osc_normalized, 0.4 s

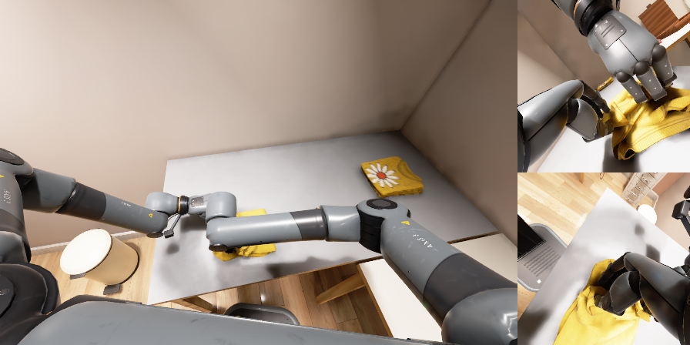R 334 109 835, 8 -52 -85, -13 84 -53, 19, tips 17 29 123, 25 64 125, 6 65 124, -14 65 121. L 439 166 837, 17 -52 -84, -25 80 -54, 19, tips 17 -29 124, 25 -64 125, 6 -64 125, -14 -64 121. Base. Camera 126 8 1486, 62 7 -78, 11 -99 0

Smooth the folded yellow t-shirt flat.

[-0.017, 0.045, 0.099, 0.083, 0.017, -0.001, 0.39, 0.000, -0.024, 0.000, 0.000, 0.020, 0.000, 0.000, 0.017, 0.000, 0.003, 0.016, 0.000, -0.022, 0.066, 0.101, 0.075, 0.029, 0.000, 0.39, 0.000, 0.020, 0.000, 0.000, -0.021, 0.000, 0.000, -0.024, 0.000, 0.000, -0.020, 0.000, 0.000, 0.000, 0.000]
